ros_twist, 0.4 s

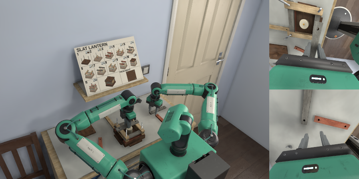R 539 -237 80, 1 1 -100, -92 -40 -1, 42. L 425 57 189, -1 0 -100, -100 0 1, 23. Base. Camera -385 572 1139, 67 -46 -58, -54 -84 4

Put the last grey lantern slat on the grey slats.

right_twist: {linear: {x: 0.099, y: -0.188, z: -0.051}, angular: {x: 0.00, y: 0.02, z: -0.82}}
right_gripper: {position: 0.044}
left_twist: {linear: {x: -0.004, y: -0.123, z: -0.029}, angular: {x: 0.01, y: 0.00, z: 0.00}}
left_gripper: {position: 0.000}
cmd_vel: {linear: {x: 0.000, y: 0.000}, angular: {z: 0.000}}
